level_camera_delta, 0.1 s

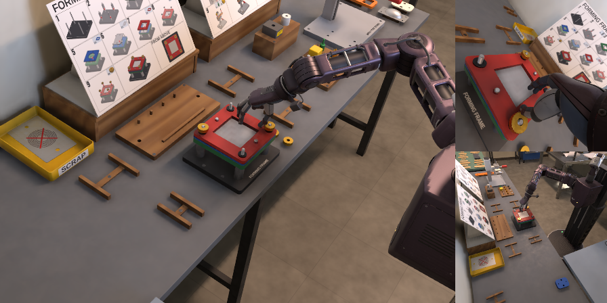R 188 969 1131, 0 100 0, -97 0 23, 38, tips 18 28 103, 23 79 106, 8 80 105, -8 36 47, -18 35 43. Base. Camera 1080, 8 69 72, 99 -11 0

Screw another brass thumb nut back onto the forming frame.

R524502506500500500505t494495501i500500500m500499500r500500500l500500500 B500500500
